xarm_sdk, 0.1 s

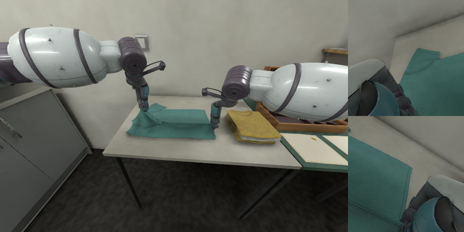R 727 -173 77, -16 2 -99, 97 -15 -16, 0, tips 20 54 154, 29 69 156, 6 59 154. L 753 173 149, -15 -8 -99, -90 -41 16, 0, tips 20 -51 154, 29 -61 154, 5 -61 154. Base. Head 3 35. Camera 266 5 444, 82 4 -57, 5 -100 0
right.set_servo_cartesian([727.0, -172.8, 76.6, -170.5, 0.2, 81.1])
right.set_gripper_position(0)
right.move_thumb(20.2, 54.4, 153.6)
right.move_index(28.6, 69.2, 156.0)
right.move_middle(6.2, 59.1, 153.6)
left.set_servo_cartesian([753.4, 173.3, 149.1, 170.5, -0.4, -65.3])
left.set_gripper_position(0)
left.move_thumb(19.9, -50.8, 153.5)
left.move_index(29.4, -60.8, 154.3)
left.move_middle(5.0, -61.0, 153.9)
base.move(0.0, 0.0, 0.0)
head.move(3.0, 35.1)

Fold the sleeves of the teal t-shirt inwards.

right.set_servo_cartesian([733.7, -173.3, 70.7, -169.4, -0.1, 81.2])
right.set_gripper_position(2)
right.move_thumb(25.4, 87.8, 138.5)
right.move_index(28.4, 43.5, 145.0)
right.move_middle(6.9, 51.7, 149.0)
left.set_servo_cartesian([770.2, 173.0, 138.2, 169.6, 0.0, -61.3])
left.set_gripper_position(3)
left.move_thumb(25.1, -83.8, 138.9)
left.move_index(28.1, -39.1, 144.5)
left.move_middle(6.7, -51.0, 148.4)
